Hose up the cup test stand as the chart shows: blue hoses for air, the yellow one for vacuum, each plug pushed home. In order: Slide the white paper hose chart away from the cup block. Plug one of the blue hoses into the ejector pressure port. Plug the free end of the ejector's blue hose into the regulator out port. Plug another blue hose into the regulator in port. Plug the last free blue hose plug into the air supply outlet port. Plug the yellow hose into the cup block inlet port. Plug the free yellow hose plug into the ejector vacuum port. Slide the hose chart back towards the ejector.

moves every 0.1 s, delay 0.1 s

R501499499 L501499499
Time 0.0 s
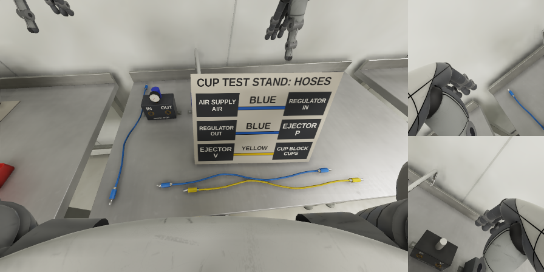C555 R548542353500600500498500600104t509490633i525612635m507613635r489613631e627521303 L405530358500600500502500400104t509510633i525388635m507387635r489387631e356534283

R500498499 L500498499
R500494499e499495501 L500493499e501495502
R500488498e500489501 L500487498e501489501
R501482498e500484501 L501482498e500484502
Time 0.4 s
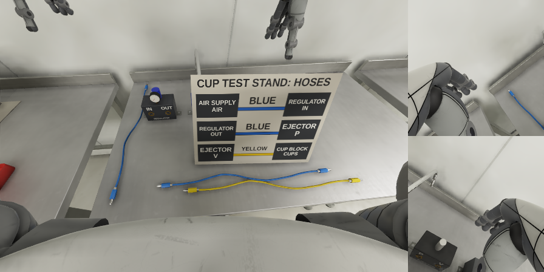C556 R548542353500600500498500600104t509490633i525612635m507613635r489613631e627522303 L405530358500600500502500400104t509510633i525388635m507387635r489387631e356535283

R501478498e500481501 L501478498e501480502
R501475499e498479502 L501474499e502479504
R501474499e498479502 L500474499e503479505
R500477499e499480501 L501477499e502480503
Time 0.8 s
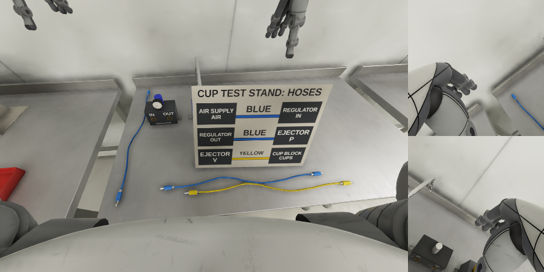C555 R548541353500600500498500600104t509490633i525612635m507613635r489613631e627522303 L405528358500600500502500400104t509510633i525388635m507387635r489387631e356535284

R500482499e499483501 L501482498e501483501
R501483499e500485501 L500483498e501485502
R501482499e500484501 L500482499e501484502
R501482499e500483501 L501482499e501483502
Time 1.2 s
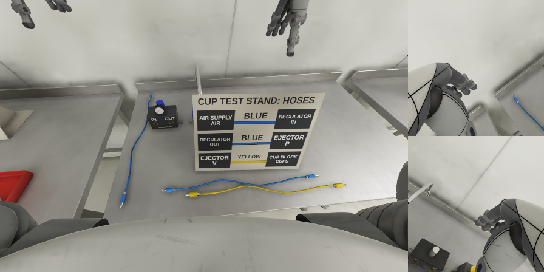C555 R548540353500600500498500600104t509490633i525612635m507613635r489613631e627521303 L405528358500600500502500400104t509510633i525388635m507387635r489387631e356534284

R500482498e500483502 L501482498e501483502
R500480498e499482502 L500480498e501482502
R500481499e499482501 L500480499e501482502
R501482499e500483501 L501481499e501483503
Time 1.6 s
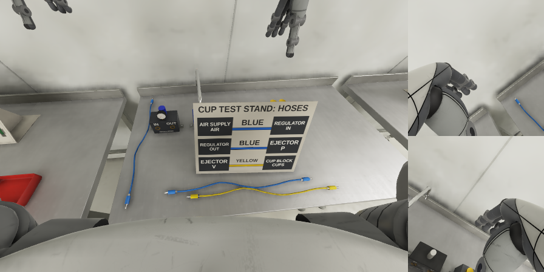C555 R548541353500600500498500600104t509490633i525612635m507613635r489613631e627522303 L405528358500600500502500400104t509510633i525388635m507387635r489387631e356534283

R501479499e500482501 L501479499e501481503
R501479499e499481501 L501479499e501481502
R501482498e499483501 L500481498e501483502
R500482498e500484502 L500482498e500484502
